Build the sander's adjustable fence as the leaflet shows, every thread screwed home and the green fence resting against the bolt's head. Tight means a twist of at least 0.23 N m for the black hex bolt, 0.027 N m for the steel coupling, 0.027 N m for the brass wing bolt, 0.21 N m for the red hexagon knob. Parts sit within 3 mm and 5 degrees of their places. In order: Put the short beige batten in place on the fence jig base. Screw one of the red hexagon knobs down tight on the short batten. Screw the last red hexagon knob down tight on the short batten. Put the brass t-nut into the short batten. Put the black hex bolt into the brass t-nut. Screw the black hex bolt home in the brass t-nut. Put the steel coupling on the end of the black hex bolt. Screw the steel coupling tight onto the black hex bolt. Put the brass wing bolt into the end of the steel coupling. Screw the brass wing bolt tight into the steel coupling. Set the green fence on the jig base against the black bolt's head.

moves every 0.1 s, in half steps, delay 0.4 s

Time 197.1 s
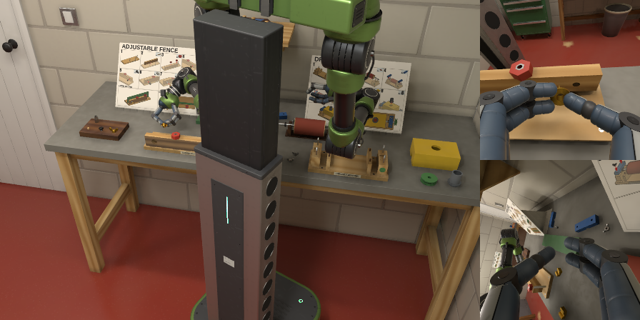C536 R574728669430540559559579517012t500485645i512514647m488514646e585715562 L422757655488547412404518522008t500513629i512488630m488487630e477717618

L492534492
L499524492
hold
hold
L500500496
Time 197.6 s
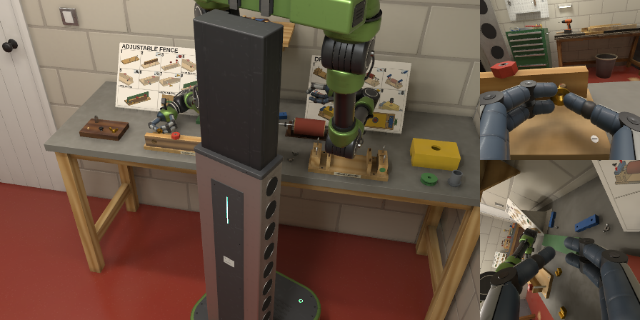C536 R574728669430540559559579517012t500485645i512514647m488514646e585715562 L416764655482509402403518519008t500513629i512488630m488487630e470712635

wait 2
L498500496
L499498492
L496498486
L496498484
L495498483
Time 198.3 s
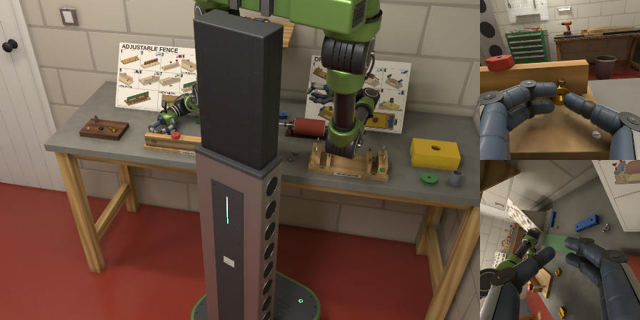C536 R574728669430540559559579517012t500485645i512514647m488514646e585715562 L416766654482508402403517519008t500513629i512488630m488487630e469711637

L496498484
L495496483
L496496484
L497496482
L498498486
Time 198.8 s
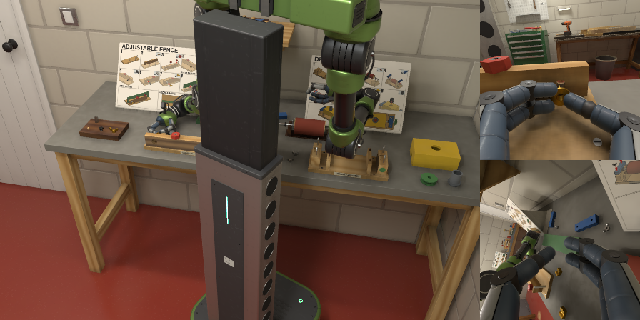C536 R574728669430540559559579517012t500485645i512514647m488514646e585715562 L416766652482508402403517519008t500513629i512488630m488487630e470712635

L498498486
hold
L498498490
L498498490
L498498490
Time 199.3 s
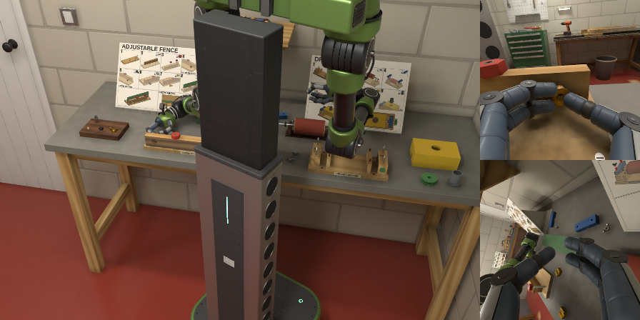C536 R574728669430540559559579517012t500485645i512514647m488514646e585715562 L415766649482508402403517519008t500513629i512488630m488487630e470713632

L498500490
L501498497
Lt500499500m500502500
hold
L499498498
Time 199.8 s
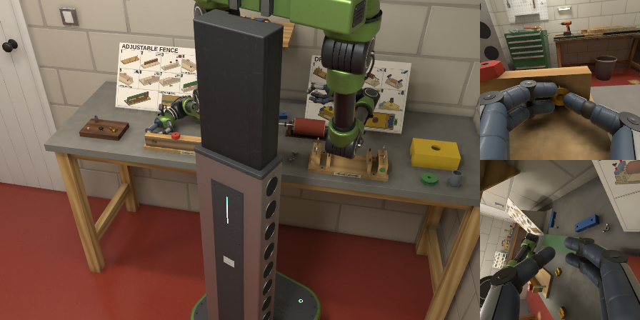C536 R574728669430540559559579517012t500485645i512514647m488514646e585715562 L414766648482508402403517519008t500513628i512488630m488487630e471714630

hold
hold
hold
L501498497
L503498497
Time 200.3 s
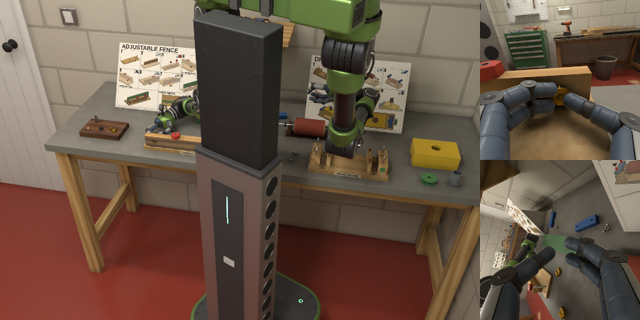C536 R574728669430540559559579517012t500485645i512514647m488514646e585715562 L414766648482508402403517519008t500513629i512489630m488487631e471714631

L502498495
L501498493
L501498491
L501498497
Li500501500m500502499
Lt500498500
hold
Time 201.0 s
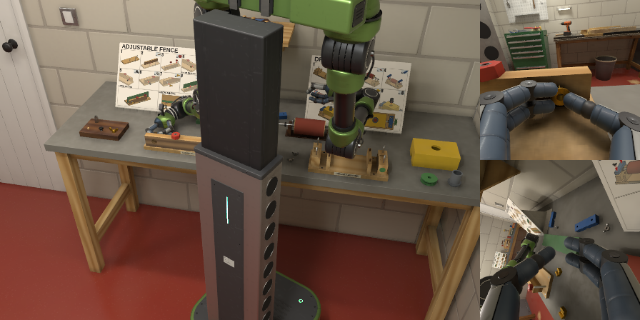C536 R574728669430540559559579517012t500485645i512514647m488514646e585715562 L414766648482508402403517519007t500513629i512489630m488487631e471714630

hold
hold
hold
L502500495
L501500491
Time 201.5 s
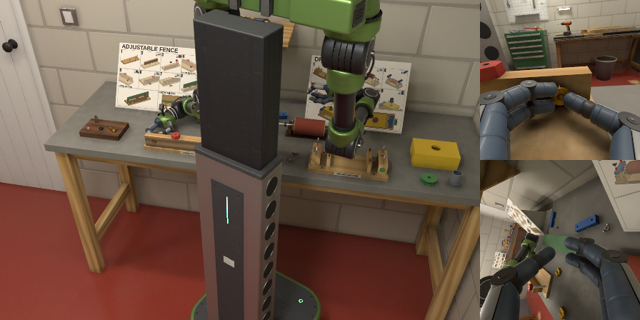C536 R574728669430540559559579517012t500485645i512514647m488514646e585715562 L414766648482508402403517519007t500512629i512489630m488487631e471714630

hold
L500498489
hold
Lt500498499i500502499
L500500494m500503499
L502500495
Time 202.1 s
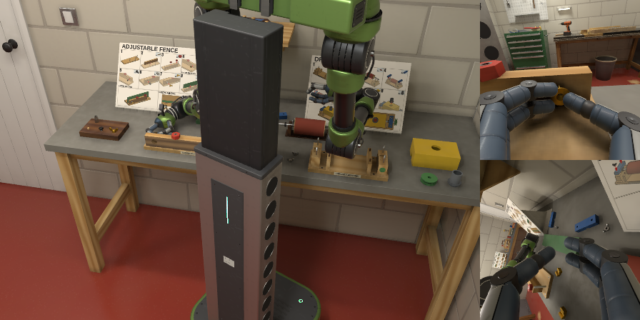C536 R574728669430540559559579517012t500485645i512514647m488514646e585715562 L414766648482508402403517519007t500512629i512489630m488487631e471714630

hold
L502498495
L501496497
L500496496
L499496492
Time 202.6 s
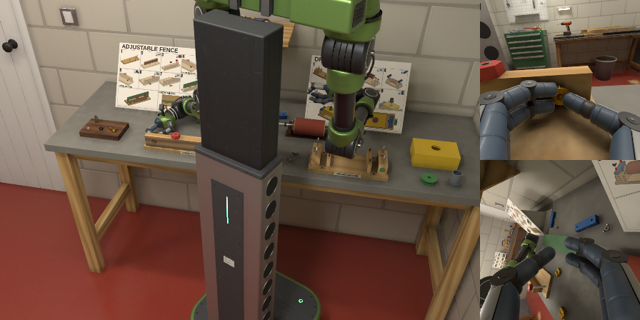C536 R574728669430540559559579517012t500485645i512514647m488514646e585715562 L415766648482508402403517519007t500512629i512489630m488487631e471714630

L499498492i500501500m500502499
hold
L501498491
L498496494i500502499
L496498495
L496500495
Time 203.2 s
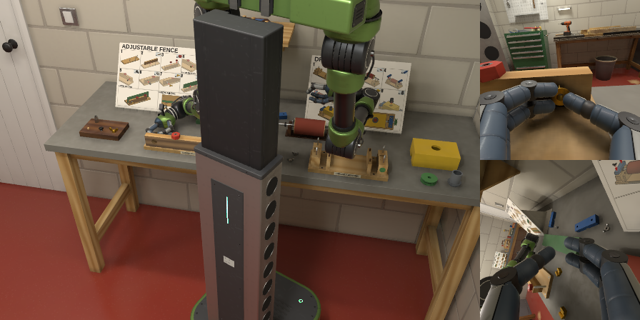C536 R574728669430540559559579517012t500485645i512514647m488514646e585715562 L415766648482508402403517519007t500512629i512489630m488487631e471714630

L498502496
L501502497
L499502498
L502502499
L503502497i500501500
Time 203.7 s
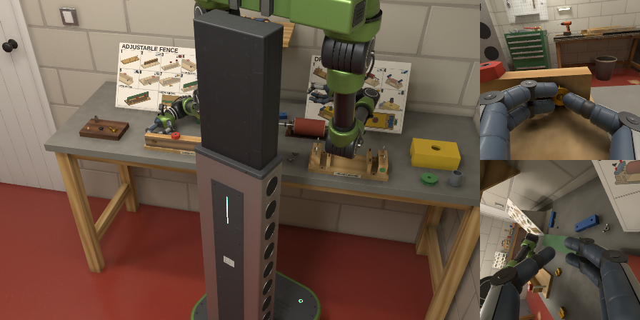C536 R574728669430540559559579517012t500485645i512514647m488514646e585715562 L414766648482508402403517519007t500512628i512489630m488487631e471714630

L504500494
L501498493
L500498489
hold
hold
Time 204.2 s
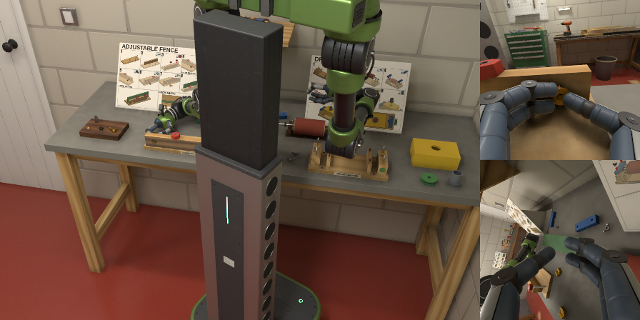C536 R574728669430540559559579517012t500485645i512514647m488514646e585715562 L414766648482508402403517519007t500512629i512489630m488487631e471713631

L501496491
L501496493
L504496494
Li500502499
L505496496
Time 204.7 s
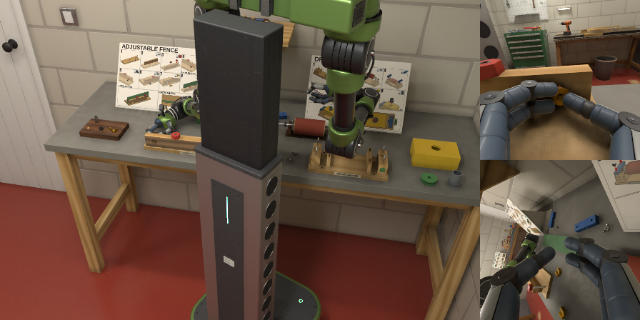C536 R574728669430540559559579517012t500485645i512514647m488514646e585715562 L414766648482508402403517520007t500512628i512489630m488487631e471714630

L501496497
L500496496
L499496492
L499498492i500501499
L499498492
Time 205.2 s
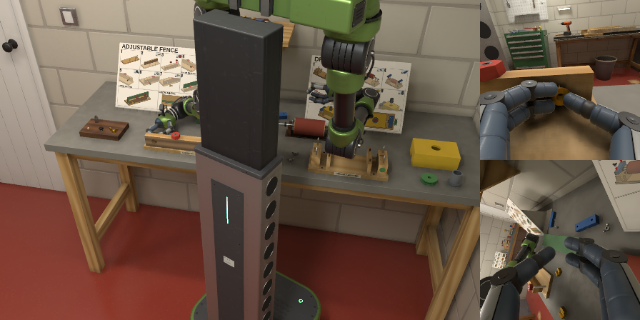C536 R574728669430540559559579517012t500485645i512514647m488514646e585715562 L415766647482508402403517519007t500512629i512489630m488488631e471714630

L498498490
hold
L500498489
L500498489
L501498491
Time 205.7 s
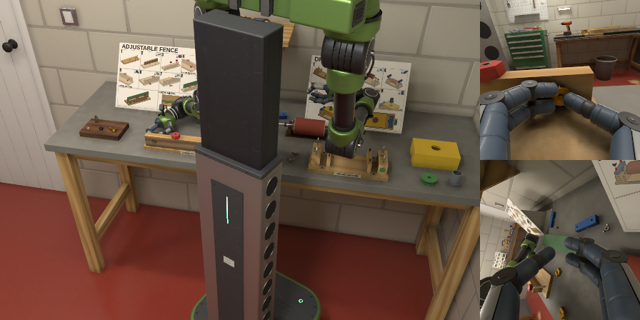C536 R574728669430540559559579517012t500485645i512514647m488514646e585715562 L415766647482508402403517519007t500513629i512489630m488488630e471714630

L499498492
L498498490
hold
L501496491
L500496489
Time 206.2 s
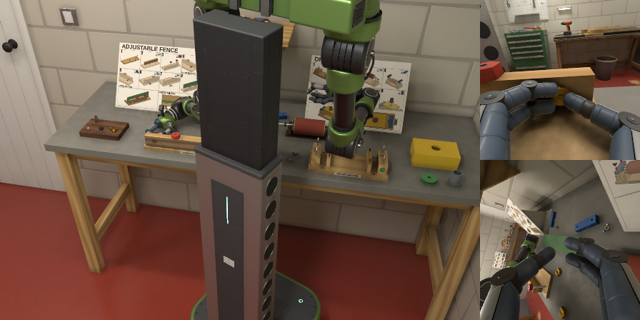C536 R574728669430540559559579517012t500485645i512514647m488514646e585715562 L414766646482508402403517519007t500512629i512489630m488488630e471714629

hold
L499498487
L499498487500500500500
L499498487499500498500
L498498486497502499500
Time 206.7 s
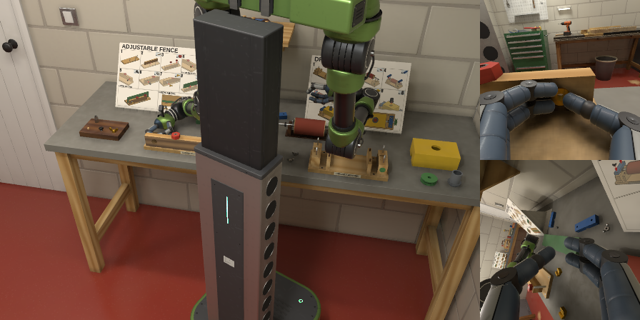C536 R574728669430540559559579517012t500485645i512514647m488514646e585715562 L414766646482508402403517519007t500512628i512489630m488487631e472714628

hold
L499498487
L500498489
hold
L501498491500500500500
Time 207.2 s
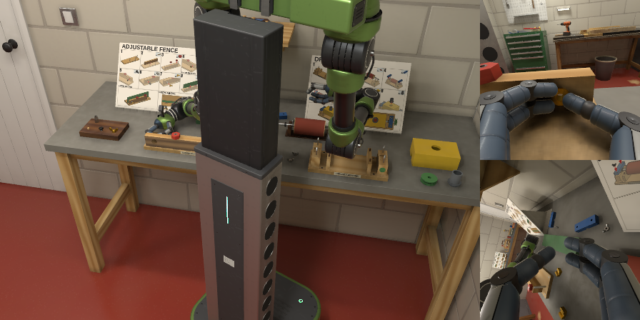C536 R574728669430540559559579517012t500485645i512514647m488514646e585715562 L414766646481508402404518520007t500512628i512489630m488487631e472715628

hold
hold
hold
hold
L501498491
hold
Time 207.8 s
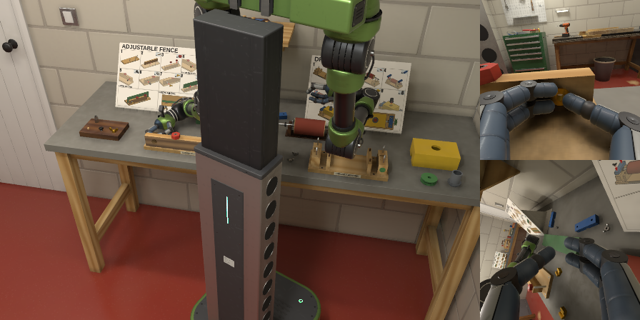C536 R574728669430540559559579517012t500485645i512514647m488514646e585715562 L414766646480507402404518521007t500512628i512489630m488487631e472715628

hold
hold
L501498491500500500500
L500498496
hold
hold
L500498496
hold
L501498497
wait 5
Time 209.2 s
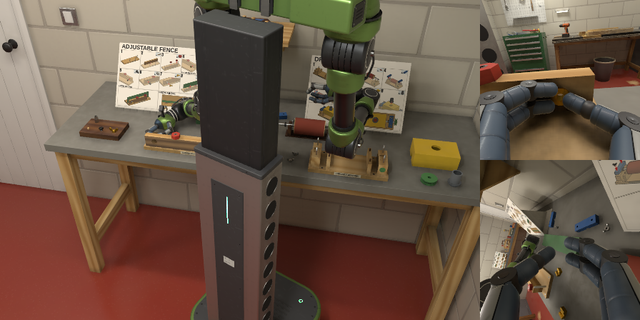C536 R574728669430540559559579517012t500485645i512514647m488514646e585715562 L414766646480507402404518521007t500512628i512489630m488487631e472714628

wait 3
Lt500501500i500499500m500500499
Lt500506501i500495501m500496500
Lt500509501i500491501m500493500
Lt500509501m500493500
Lt500508501
hold
Lt500504501i500498500
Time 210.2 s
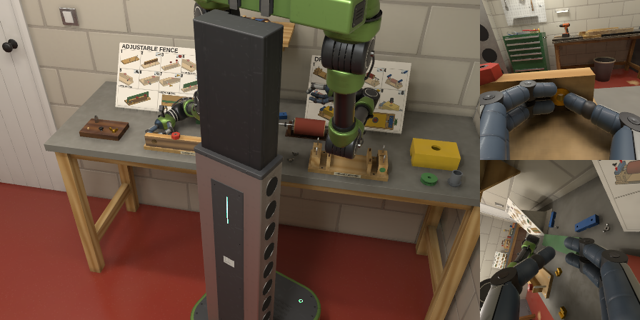C536 R574728669430540559559579517012t500485645i512514647m488514646e585715562 L414766646480507402404518521011t500514628i512487630m488486630e472714628

hold
L501498497t500502501
L500498500
L503498507t500499500i500502499m500501500
L504498516t500497499i500503499m500502499
L503498512
L499500503t500499500i500499500m500499500
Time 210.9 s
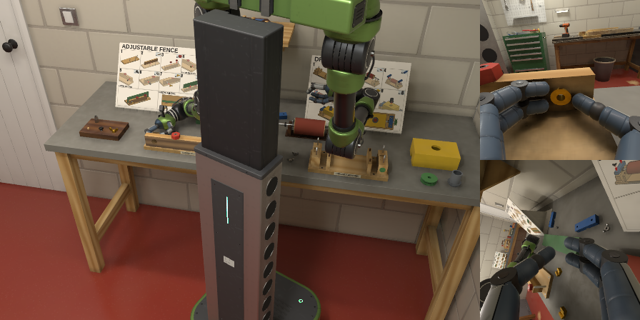C536 R574728669430540559559579517012t500485645i512514647m488514646e585715562 L414766646480507402404518521026t500523629i512479631m488480630e472714628

hold
hold
hold
hold
hold
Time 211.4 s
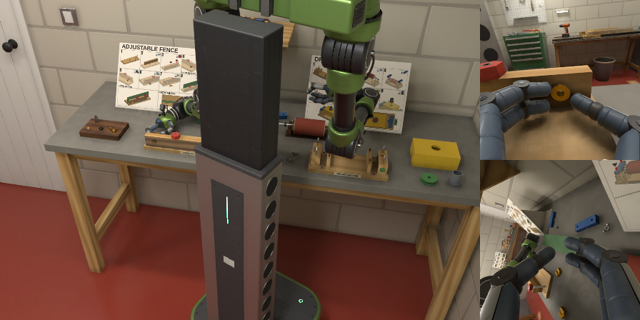C536 R574728669430540559559579517012t500485645i512514647m488514646e585715562 L415766648480507402404518521022t500521629i512482630m488481630e471714631

Lt500495500i500505500m500504500
hold
Lm500505500
Lt500495500i500505500m500505500
Li500505500m500504500
Lt500496500i500505500m500505500
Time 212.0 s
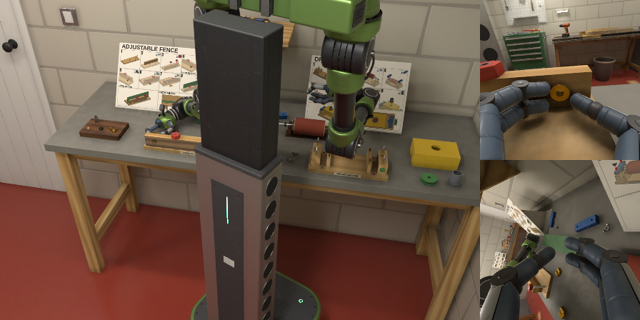C536 R574728669430540559559579517012t500485645i512514647m488514646e585715562 L415766648480507402404518521020t500519629i512482630m488481630e471714630

Lt500495500i500505500m500505500
Li500505500
Lt500495500i500505500m500505500
L500498496t500495500i500505500m500505500
L498498490m500505500
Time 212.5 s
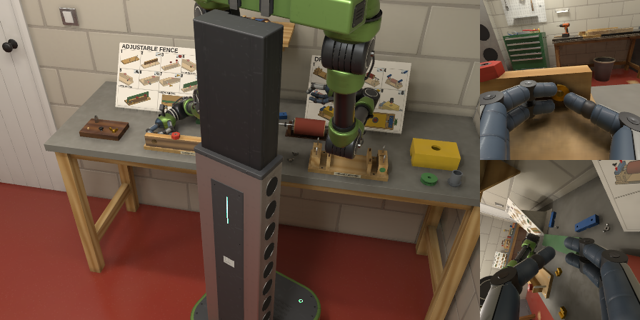C536 R574728669430540559559579517012t500485645i512514647m488514646e585715562 L415766648480507402404518521007t500513629i512489630m488488630e471714630

L498498484t500498499i500502499m500501499
L496498480t500496497i500504498m500503498
L498498479t500493495i500506497m500505497
L498500479t500493496i500506497
L498500479
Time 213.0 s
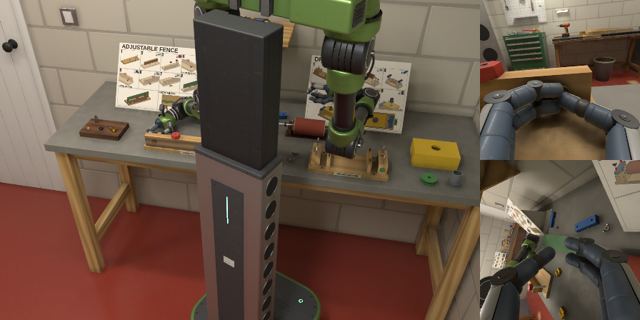C536 R574728669430540559559579517012t500485645i512514647m488514646e585715562 L414766647480507402404518521000t500506629i512495631m488495630e471714630

hold
hold
hold
L504496500t500497499i500502499m500501499
L507492506t500508502i500492502m500492501
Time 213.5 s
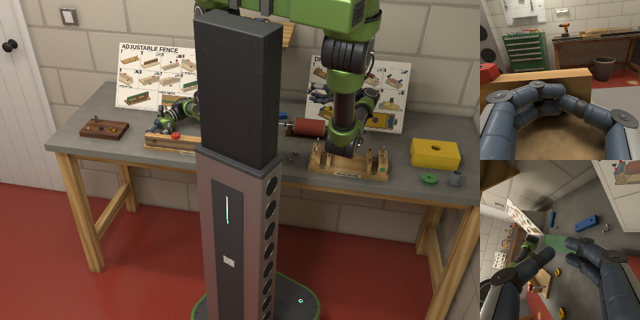C536 R574728669430540559559579517012t500485645i512514647m488514646e585715562 L414766646480507402404518521000t500504626i512497629m488497629e472715628

L509484516t500518503i500481502m500482502
L511480526t500518502i500483501m500483501
L508482525t500517502i500484501m500485501
hold
Lt500505500
hold
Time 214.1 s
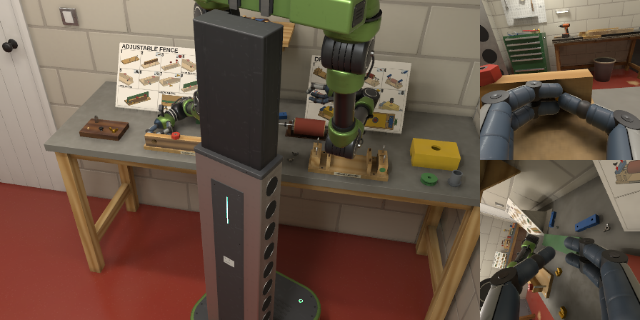C536 R574728668430540559559579517012t500485645i512514647m488514646e585715562 L414765646480507402404518521003t500510628i512491630m488490630e472714628

Lm500499500
hold
hold
hold
hold
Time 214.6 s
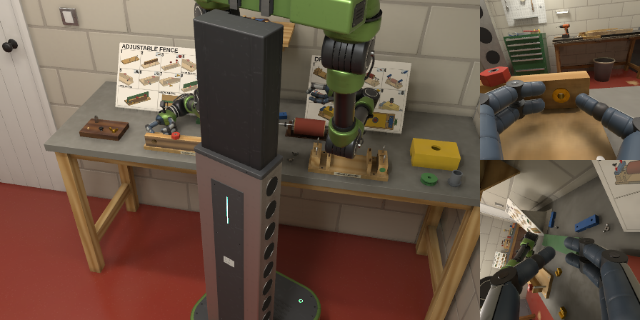C536 R574728669430540559559579517012t500485645i512514647m488514646e585715562 L415763650480507402404518521034t500527629i512475631m488475631e471714630

L502498499
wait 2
L488478503507494501500t500507501i500492501m500492501
L473462509517488504500
L451460518532478508500t500506501
L432474524544468512500t500503501
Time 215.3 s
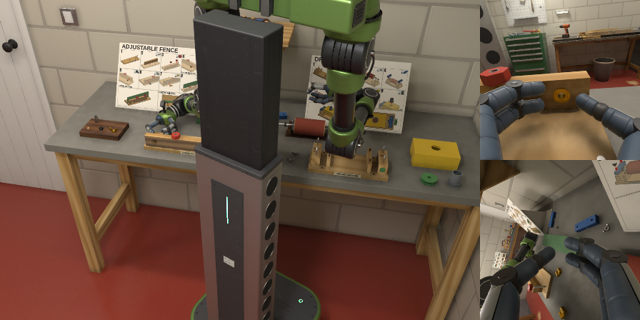C536 R574728669430540559559579517012t500485645i512514647m488514646e585715562 L415763650480507402404518521035t500527629i512475631m488475631e471714630

L418486526552462515500
L410490523555462518500
L409486516557464522500
L411480509558464524500
L414478508558464524500
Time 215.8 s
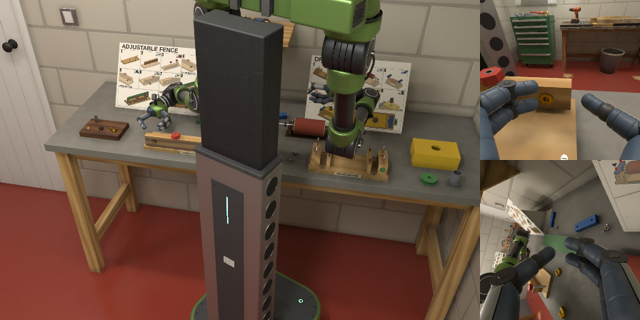C536 R574728669430540559559579517012t500485645i512514647m488514646e585715562 L407758653493524403401511510049t500534631i512467632m488467632e468712633

L416478507558464524500
L420482510557462522500
L423486513554462521500
L426490514554460521500
L426490514554458521500
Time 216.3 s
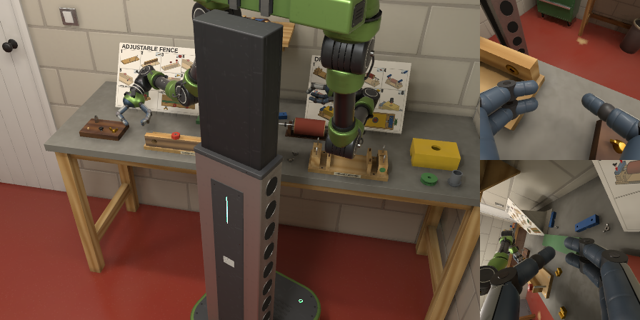C536 R574728669430540559559579517012t500485645i512514647m488514646e585715562 L389756657511561421401497484050t500534631i512467632m488467632e455707637

L424488515554456521500
L420486516552458522500
L415482520550460522500
L414480523549464525500
L418480521547468524500
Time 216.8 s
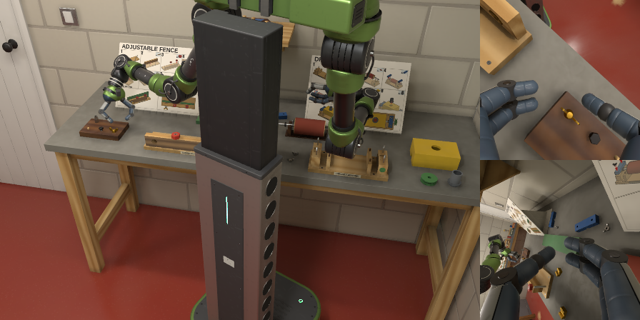C536 R574728669430540559559579517012t500485645i512514647m488514646e585715562 L373754662517588456411495454050t500534631i512467632m488467632e445703637

L425484518540472522500
L444500512528480514500
L466516508516488508500
L486520502
hold
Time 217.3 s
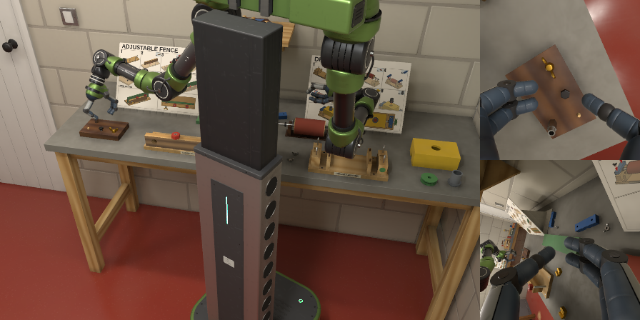C536 R574728669430540559559579517012t500485645i512514647m488514646e585715562 L355751667509599493427502432050t500534631i512467632m488467632e436699634

hold
hold
hold
hold
Lt500506505i500495505m500495505
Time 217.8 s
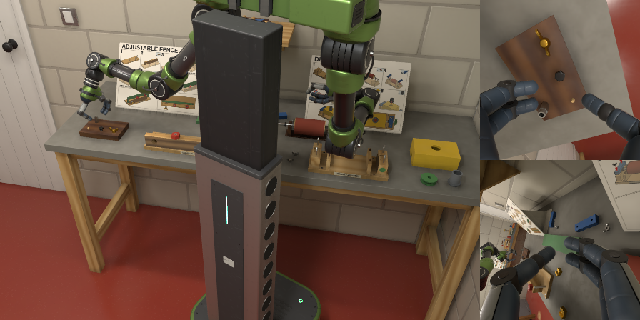C536 R574728669430540559559579517012t500485645i512514647m488514646e585715562 L349754669504600504432506427050t500534631i512467632m488467632e432697634

Lt500519513i500482513m500482513
Lt500532515i500473515m500473515
Lt500531510i500470510m500470510
Lt500519503
Lt500511499i500487500m500486500
hold
Li500496499
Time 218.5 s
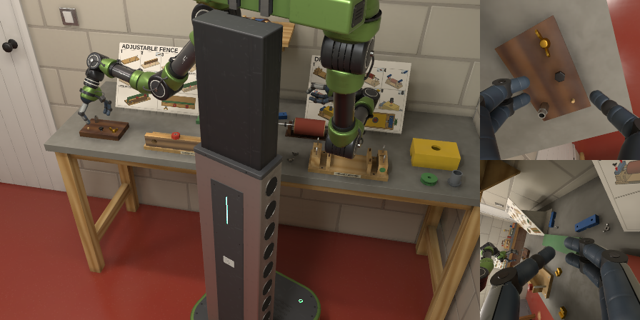C536 R574728669430540559559579517012t500485645i512514647m488514646e585715562 L349754669504600504432506427085t500552643i512450644m488450644e432697634

Lt500496500i500503500m500504500
Lt500488500i500511500m500513500
Li500511500
Lt500490499i500510499m500509499
Lt500490499i500510499m500510499
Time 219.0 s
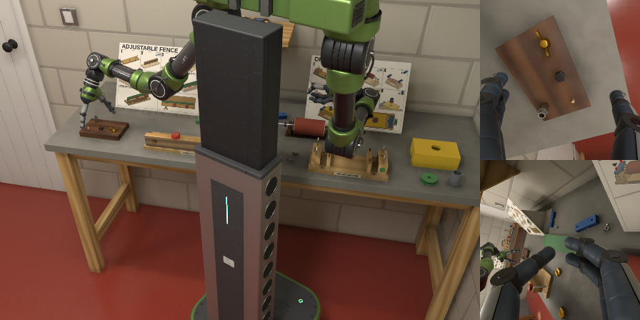C536 R574728669430540559559579517012t500485645i512514647m488514646e585715562 L349754669504600504432506427126t500575646i512426647m488426647e432697634

Lt500489500i500510500m500511500
Lt500488500i500512500m500511500
Lt500488500i500512500m500512500
Lt500488500i500511500m500511500
Lt500488500i500512500m500512500
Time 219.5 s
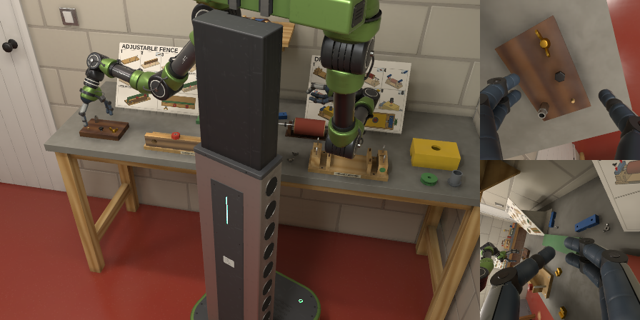C536 R574728669430540559559579517012t500485645i512514647m488514646e585715562 L349754669504600504432506427097t500558645i512443647m488443647e432697634

Lt500488500i500512500m500512500
Lt500488500i500512500m500512500
Lt500488500i500512500m500512500
Lt500488500i500512500m500512500
Lt500498500i500501500m500501500
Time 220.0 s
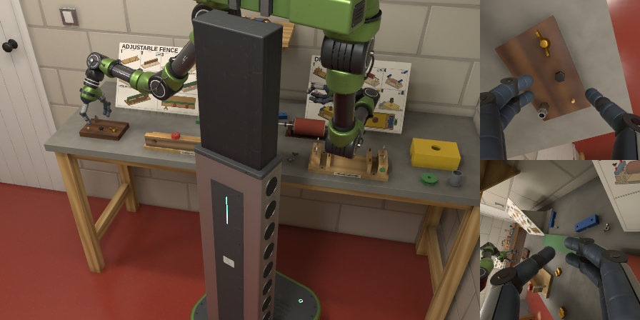C536 R574728669430540559559579517012t500485645i512514647m488514646e585715562 L349754669504600504432506427062t500540646i512460647m488460647e432697634

Lt500495499i500504499m500504499
Lt500496500i500504500m500504500
hold
Li500505500m500505500
Lt500496499i500503499m500503499
L501502497t500491497i500507498m500507498
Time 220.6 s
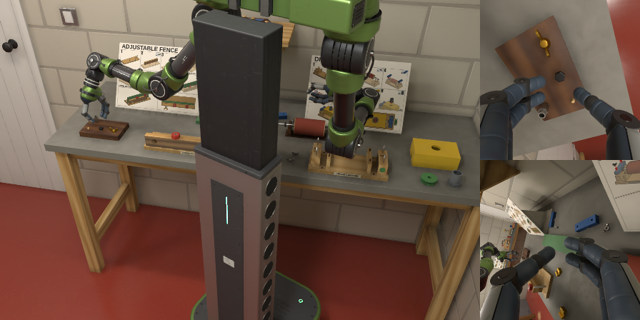C536 R574728669430540559559579517012t500485645i512514647m488514646e585715562 L349754669504600504432506427036t500526646i512473647m488473647e432697634

L501520497501502502500t500500501i500501500m500501500
L503542497t500503501
L505556496501504502500
L505556496t500502500
L505546496
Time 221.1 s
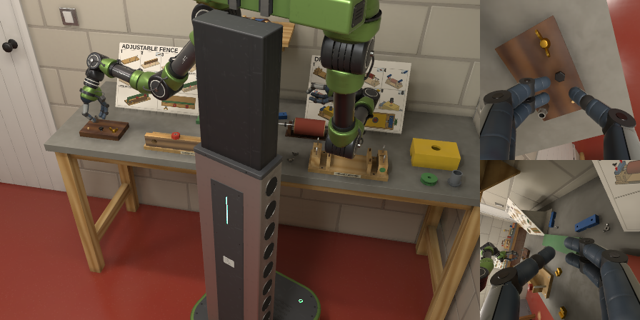C536 R574728669430540559559579517012t500485645i512514647m488514646e585715562 L349754669504600504432506427021t500518645i512480646m488481646e432697634

L503534497
L501518497
L501506497500500500500
L501500497
hold
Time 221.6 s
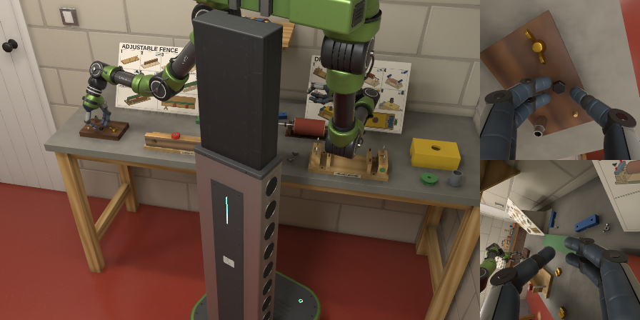C536 R574728669430540559559579517012t500485645i512514647m488514646e585715562 L350764669504600504431505428023t500521645i512480646m488481646e433698633

hold
Lt500496500i500504500m500504500
hold
Lt500495500i500504500m500505500
Lt500495500i500505500m500505500
Lt500496500m500505500
Lt500495500i500505500m500505500
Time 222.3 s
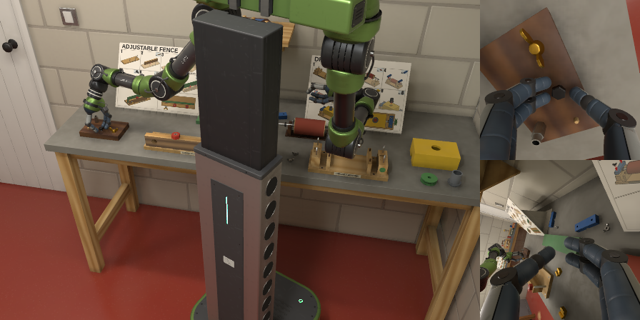C536 R574728669430540559559579517012t500485645i512514647m488514646e585715562 L350766669503600504431505428022t500521645i512481646m488481646e433698633

Lt500501500i500505500m500499500
Lt500499499i500501499m500502499
L499484498t500495498i500502499m500504498
L497452499t500492497i500503498m500507498
L506432493491504495500m500506498
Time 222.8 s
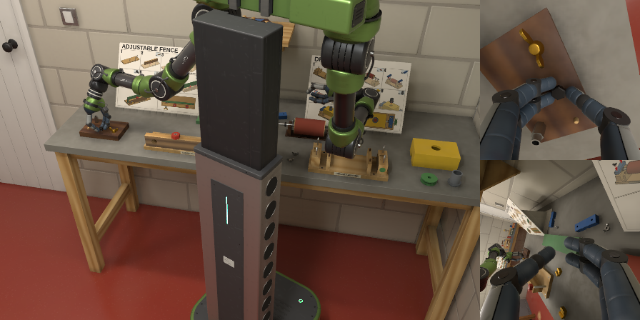C536 R574728669430540559559579517012t500485645i512514647m488514646e585715562 L350766669503600504431505428011t500515646i512487647m488487647e433698633

L525434481476512488500i500504498
L545456473458520483500t500494498
L558480473448528479500
L567494479442534476500
L570496481442540476500
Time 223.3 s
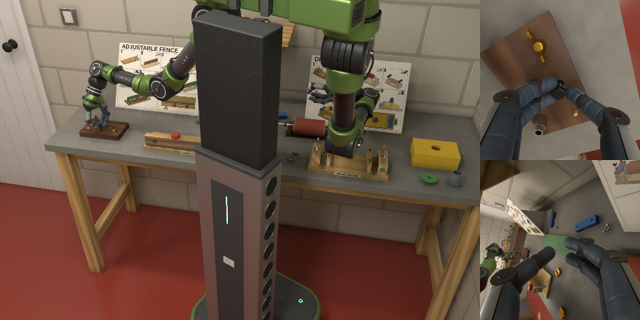C536 R574728669430540559559579517012t500485645i512514647m488514646e585715562 L350761669504600503430505428010t500514645i512488646m488487647e433698633

L575492482444542476500
L580488484445544477500
L587488485443542478500
L597492488443542478500
L607500486442540476500
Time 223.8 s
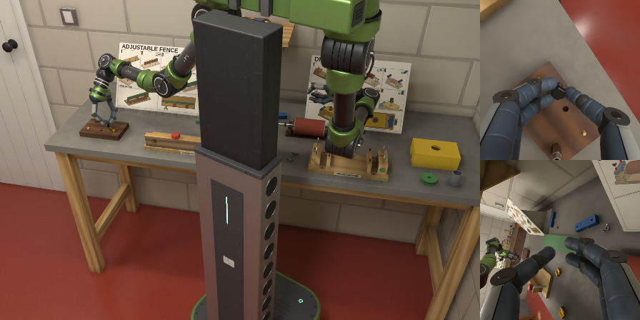C536 R574728669430540559559579517012t500485645i512514647m488514646e585715562 L362756664515593467417493444010t500514645i512488646m488487647e436698638

L616510482442540476500
L620518482441538477500
L619522489442538476500
L614526493442538475500
L609528496444538474500
